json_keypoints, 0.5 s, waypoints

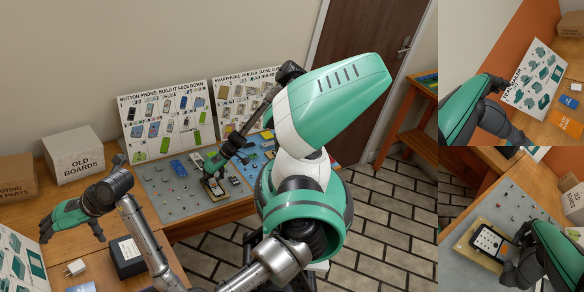R 240 -392 843, 0 -2 -100, 83 56 -2, 19, tips 17 23 107, 17 69 107, 6 44 67, -10 41 59, -22 40 54. L 530 276 1293, 0 0 -100, -100 0 0, 96, tips 15 12 123, 21 -106 124, 4 -106 125, -13 -107 122, -28 -104 102. Base. Camera 237 854 2098, 0 -76 -64, -99 -8 11
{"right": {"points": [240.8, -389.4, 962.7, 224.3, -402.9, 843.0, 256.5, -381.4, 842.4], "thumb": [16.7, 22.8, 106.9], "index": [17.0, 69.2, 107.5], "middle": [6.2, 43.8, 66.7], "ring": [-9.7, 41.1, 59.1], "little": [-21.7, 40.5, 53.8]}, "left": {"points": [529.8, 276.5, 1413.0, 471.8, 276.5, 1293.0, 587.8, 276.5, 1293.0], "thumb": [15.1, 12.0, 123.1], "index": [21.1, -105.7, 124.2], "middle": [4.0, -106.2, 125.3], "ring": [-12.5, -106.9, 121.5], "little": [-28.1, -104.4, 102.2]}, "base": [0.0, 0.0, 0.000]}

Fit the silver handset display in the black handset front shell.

{"right": {"points": [242.0, -390.8, 960.7, 230.5, -398.9, 840.9, 250.2, -385.5, 840.5], "thumb": [16.2, 24.0, 106.2], "index": [17.6, 66.0, 106.5], "middle": [6.1, 43.8, 66.7], "ring": [-9.7, 41.2, 59.0], "little": [-21.4, 40.5, 53.7]}, "left": {"points": [530.8, 276.8, 1412.4, 472.8, 276.8, 1292.5, 588.8, 276.8, 1292.4]}, "base": [-0.1, 0.2, 0.001]}
